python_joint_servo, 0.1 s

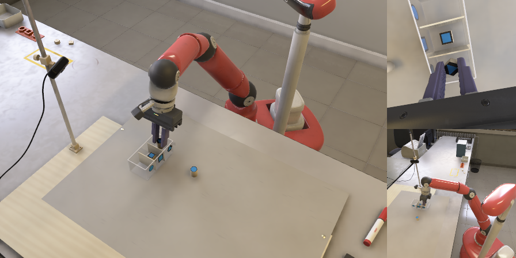R joints -13 32 63 56 -33 96 18, 450 394 69, 13 13 -98, 71 -70 0, 20. Torso joints 163. Camera 499 1145 897, -14 -68 -72, -98 20 0
arm.servo_j([-0.226, 0.555, 1.108, 0.979, -0.573, 1.670, 0.308])
arm.gripper.move(0.020)
torso.move(0.163)

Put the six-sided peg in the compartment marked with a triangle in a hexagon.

arm.servo_j([-0.197, 0.548, 1.111, 1.040, -0.560, 1.621, 0.317])
arm.gripper.move(0.017)
